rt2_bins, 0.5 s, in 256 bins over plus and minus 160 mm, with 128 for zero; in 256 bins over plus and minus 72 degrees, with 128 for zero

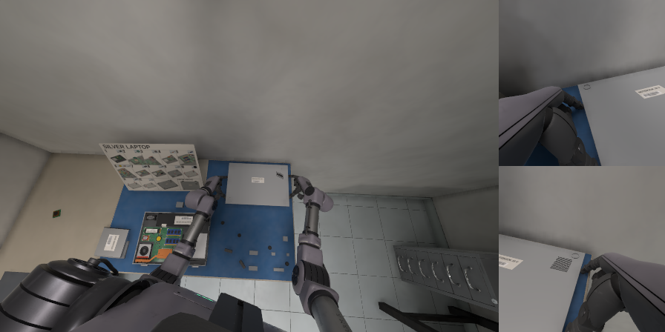R 505 -125 810, -11 44 -89, 98 19 -3, 72, tips 14 -13 123, 26 104 124, 5 44 74, -11 40 66, -27 38 59. L 386 221 812, 15 -43 -89, -93 -37 2, 70, tips 14 13 123, 26 -101 126, 5 -43 74, -11 -40 66, -27 -38 60. Base. Head 19 69. Camera 213 18 1710, 34 12 -93, 32 -95 0

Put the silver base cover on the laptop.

0 127 130 135 128 128 128 101 128 135 129 127 121 129 128 128 128 128 128 128 128 128 128 129 126 134 128 128 128 105 128 120 130 128 133 129 128 128 128 128 128 128 128 128 128 128 128 128 128 128
